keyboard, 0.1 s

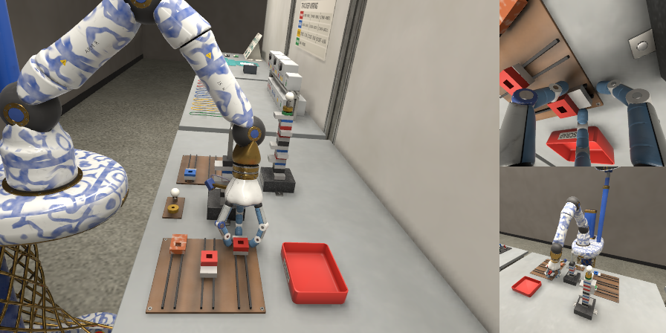R 26 488 627, 1 97 -24, 82 12 56, 48, tips 0 -32 147, 28 16 146, -28 16 147. Base. Camera 513, 4 43 90, 99 -10 0

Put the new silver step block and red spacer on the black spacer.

> x2
